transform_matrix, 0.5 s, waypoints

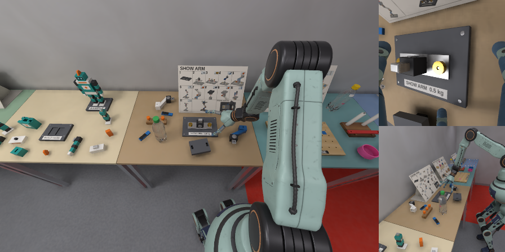R 502 -125 67, 49 37 -79, -64 -46 -61, 142, tips 0 -82 147, 70 41 147, -71 41 147. Base. Camera 42 188 780, 55 -18 -82, -30 -95 0
matrix: 0.589 -0.641 0.492 0.502 -0.808 -0.462 0.365 -0.125 -0.006 -0.613 -0.790 0.067; gripper: 0.142; thumb: 0.000 -0.082 0.147; index: 0.070 0.041 0.147; middle: -0.071 0.041 0.147
base: 0.000 0.000 0.000

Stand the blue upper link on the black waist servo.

matrix: 0.304 -0.858 0.413 0.477 -0.932 -0.180 0.313 -0.144 -0.194 -0.480 -0.855 0.110; gripper: 0.108; thumb: 0.000 -0.065 0.147; index: 0.051 0.029 0.147; middle: -0.052 0.030 0.147
